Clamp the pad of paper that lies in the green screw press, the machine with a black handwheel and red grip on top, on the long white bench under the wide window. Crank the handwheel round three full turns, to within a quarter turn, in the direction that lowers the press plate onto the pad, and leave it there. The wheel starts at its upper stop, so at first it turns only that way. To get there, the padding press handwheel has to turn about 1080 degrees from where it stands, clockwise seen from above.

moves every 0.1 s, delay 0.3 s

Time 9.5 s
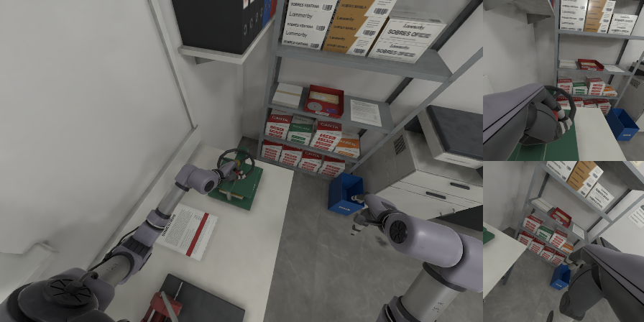C556 R592633286499600500547500588096t515488623i526605624m505606625r484606622l460602603e580639205 L498664337563578497495500400000t514454622i521449626m505454623r488457556l472460551e409647259

L481499559501500498500
L497499561501500498500
L513499559500500498500
L528499553500500498500
L542499542
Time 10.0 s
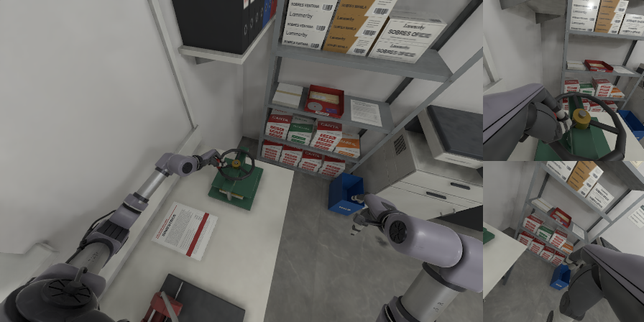C556 R592633286500600500547500588096t515488623i526605624m505606625r484606622l460602603e580639205 L478664357563577496494500400000t514454622i521449626m505454623r488457556l472460551e398637270

L553499528500499499500
L560499513
L562500496
L559501480
L550501466i498522488
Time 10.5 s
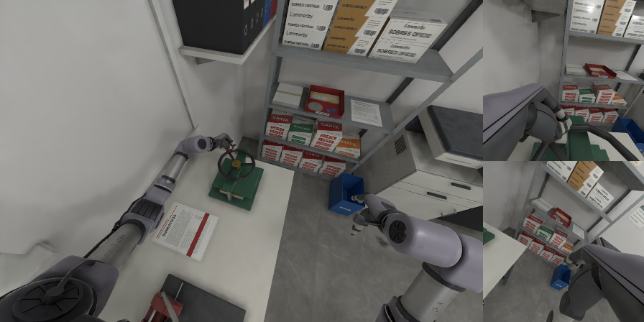C556 R592633286500600500547500588096t515488623i526605624m505606625r484606622l460602603e580639205 L492664381566575496494500400000t514454622i521449626m505454623r488456556l472460551e424635287

L539501455i498525487
L526501446500500501500
L512501440500500501500i498525488
L495501439500499501500
L478501443500499502500
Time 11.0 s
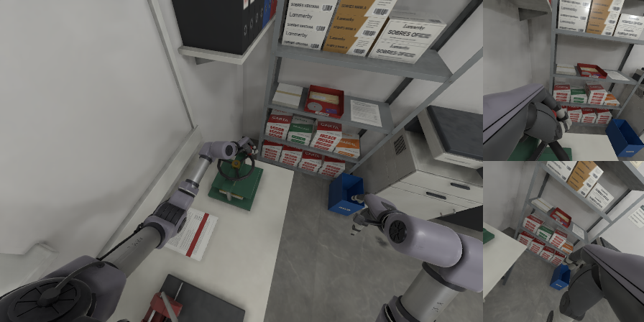C556 R592633286500600500547500588096t515488623i526605624m505606625r484606622l460602603e580639205 L519664371566575496494500400000t514454622i521449626m505454623r488457556l472460551e440640282

L464501452500500502500
L452501464
L444501478
L441500493500500501500
L441500510
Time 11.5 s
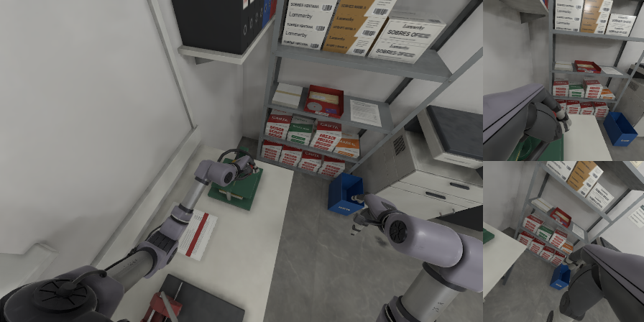C556 R592633286500600500547500588096t515488623i526605624m505606625r484606622l460602603e580639205 L515664343563577497495500400000t514454622i521449626m505454623r488457556l472460551e430651261

L446500525
L452500540500500499500
L465499551500500498500
L480498559500500498500
L495499561500500498500
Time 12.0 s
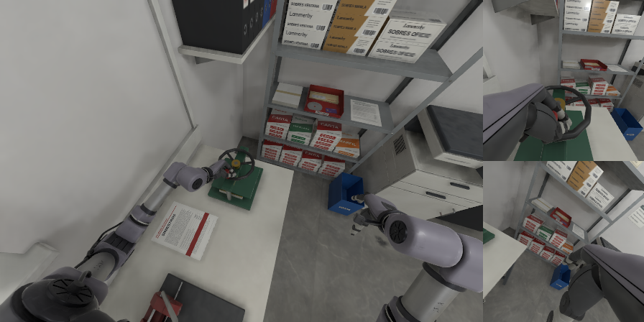C556 R592633286500600500547500588096t515488623i526605624m505606625r484606622l460602603e580639205 L487664341562578497495500400000t514454622i521449626m505454623r488457556l472460551e399641262

L512499558500500498500
L527500553
L541499543500499498500
L551499530
L560499515
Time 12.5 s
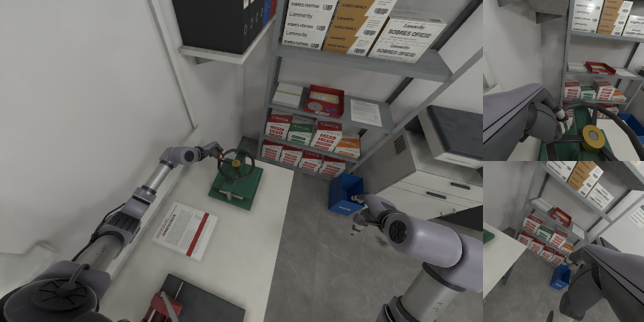C556 R592633286500600500547500588096t515488623i526605624m505606625r484606622l460602603e580639205 L479664369565576496494500400000t514454622i521450626m505454623r488457555l472460551e407637277

L562500498
L559501482
L551501468
L540501455
L527501449500500501500
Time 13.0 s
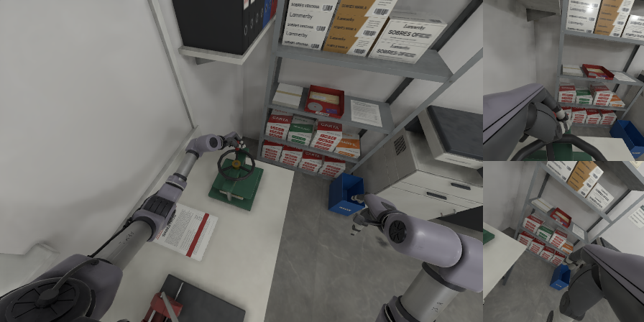C556 R592633286500600500547500588096t515488623i526605624m505606625r484606622l460602603e580639205 L507664381566575496494500400000t514454622i521449626m505454623r488456556l472460551e437636287

L514501449
L502501456
L496501466500499501500
L494501478
L496501489500500500500
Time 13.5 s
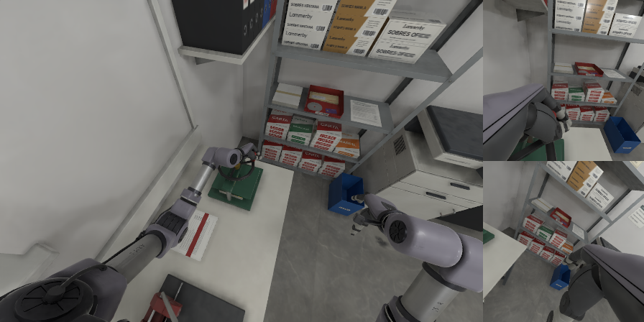C556 R592633286500600500547500588096t515488623i526605624m505606625r484606622l460602603e580639205 L522664361565576496494500400000t514454622i521449626m505454623r488457556l472460551e441644275

L498500496
hold
hold
hold
hold
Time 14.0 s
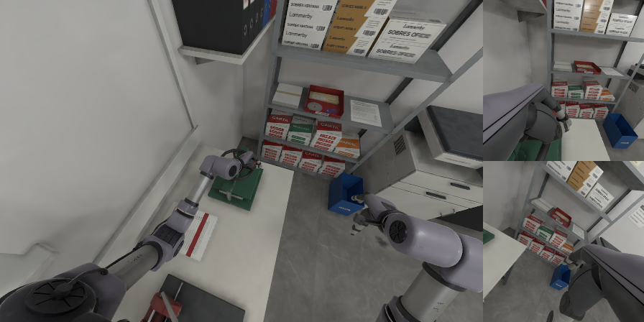C556 R592633286500600500547500588096t515488623i526605624m505606625r484606622l460602603e580639205 L521664351564577496494500400000t514454622i521449626m505454623r488457556l472460551e438648268

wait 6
Lt506470482i498522490m500513491r500500501l500500501
Lt503486493i499509496m500501497r500502504l500501503
Lt501509501i501492499m500486501r500504505l500501505
Lt501519503i501486500m500482502r500502508l501502507
Lt500519503i501487500m500484503r500501506l500502506
Li501491500r500500505
Lm500497500r500500504
Lr500499504
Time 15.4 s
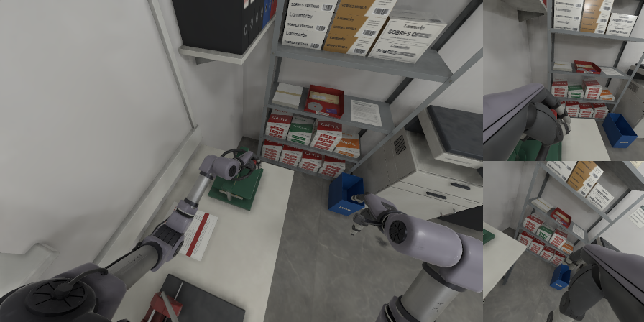C556 R592633286500600500547500588096t515488623i526605624m505606625r484606622l460602603e580639205 L521664351564576496494500400004t515461623i521442625m505442624r489460561l473461556e438648268

hold
hold
L500498500t500502500i500498500m500497500
L497495500t500506500i501495500m500494500
L492489501t500509500i501492500m500491500
L483482502t500510500i501490500m500490500r500500499
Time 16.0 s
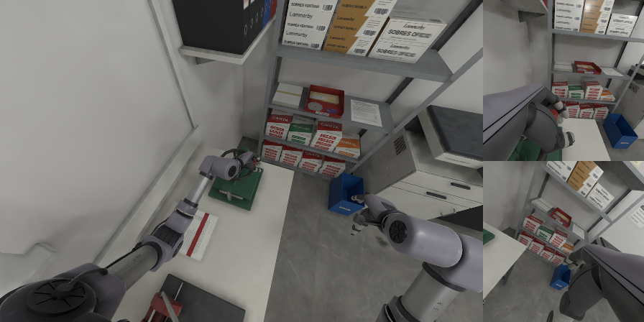C556 R592633286500600500547500588096t515488623i526605624m505606625r484606622l460602603e580639205 L520664351564576496494500400025t515473625i522433625m505434625r489460567l473463560e437649268

L476475502t500511500i501489500m500490500r500501498
L470471502t500511500i501489500m500489500
L467471502t500511500i501489500m500489500r500500499
L465473502t500511500i501490500m500489500
L463476502t500511500i501490500m500490500
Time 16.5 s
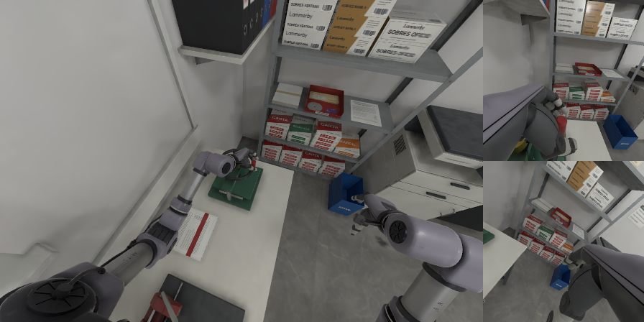C556 R592633286500600500547500588096t515488623i526605624m505606625r484606622l460602603e580639205 L514657352564576497495500400049t515485625i523421625m505421625r489460567l473463560e431647270

L461480503t500511500i501490500m500490500
L462485502t500511499i501493501m500489500
L469490502t500509498i501491499m500490500
L480496501
L491499501
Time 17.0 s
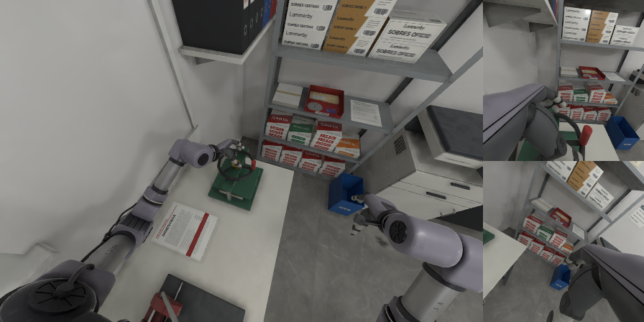C556 R592633286500600500547500588096t515488623i526605624m505606625r484606622l460602603e580639205 L493643353564576497495500400089t515505625i525402626m505402626r489460566l473463560e405636277

hold
hold
hold
hold
hold
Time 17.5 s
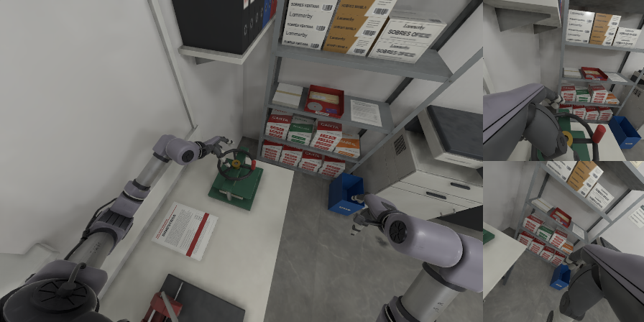C556 R592633286500600500547500588096t515488623i526605624m505606625r484606622l460602603e580639205 L486641353564576496494500400096t515512623i526395624m505394626r489460566l473463560e399633277

hold
hold
hold
hold
hold
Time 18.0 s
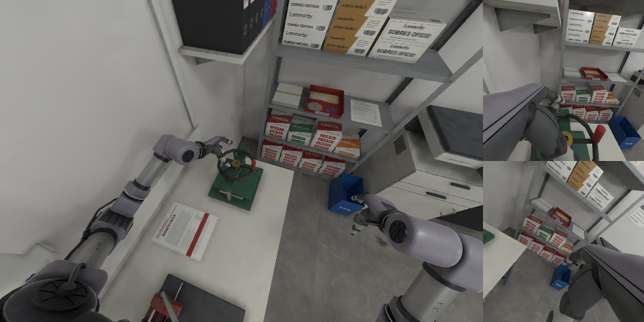C556 R592633286500600500547500588096t515488623i526605624m505606625r484606622l460602603e580639205 L486641353564576496494500400096t515512623i526395624m505394626r489460566l473463560e399633277

hold
hold
hold
hold
hold
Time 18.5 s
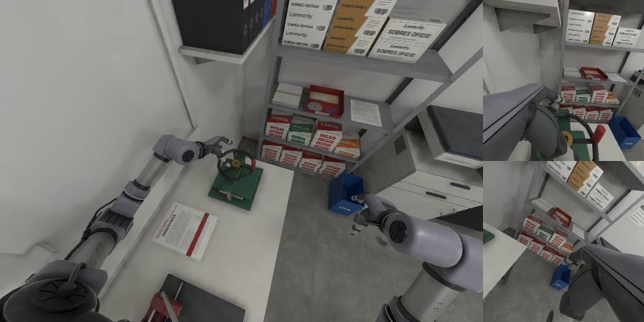C556 R592633286500600500547500588096t515488623i526605624m505606625r484606622l460602603e580639205 L486641353564576496494500400096t515512623i526395624m505394626r489460566l473463560e399633277

done
